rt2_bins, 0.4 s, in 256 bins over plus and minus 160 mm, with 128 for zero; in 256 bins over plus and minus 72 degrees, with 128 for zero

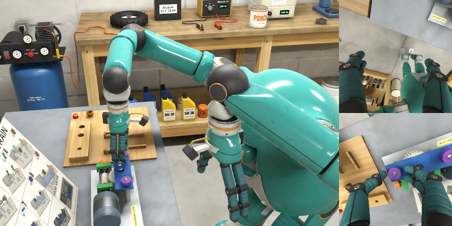R 489 -109 93, 0 0 -100, 50 87 0, 36, tips 0 -27 146, 12 26 146, -12 26 146. L 394 266 227, 0 0 -100, 0 -100 0, 126, tips 0 75 145, 12 -74 147, -12 -74 147. Base. Camera 716 741 742, -35 -79 -51, -91 41 -1

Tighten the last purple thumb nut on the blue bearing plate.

0 128 127 128 128 128 220 180 128 128 128 128 128 128 128 128 128 128 128 128 128 128 128 0 128 128 128 128 128 128 128 128 128 128 128 128
